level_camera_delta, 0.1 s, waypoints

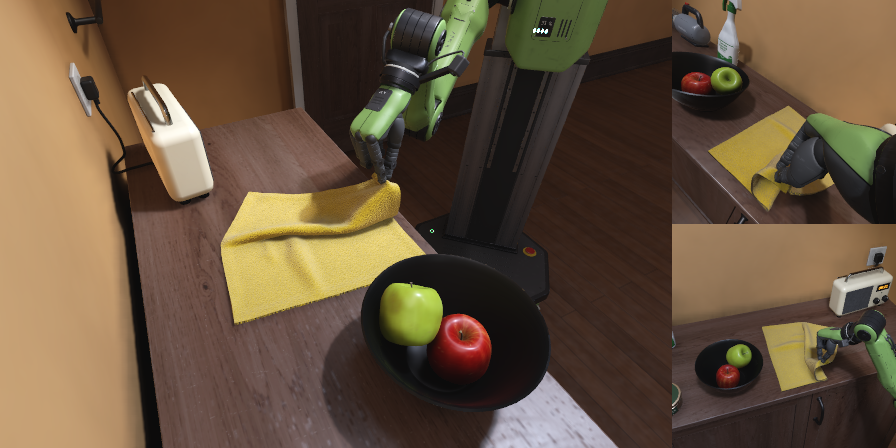R 70 384 555, 10 99 -14, -78 -1 -63, 0, tips 13 37 125, 17 50 125, 6 45 63, -10 43 55. Camera 484, -1 66 75, 100 2 0

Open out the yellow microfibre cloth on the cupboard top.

R515519465499500501501t504523492i504480491m500500500r500500500
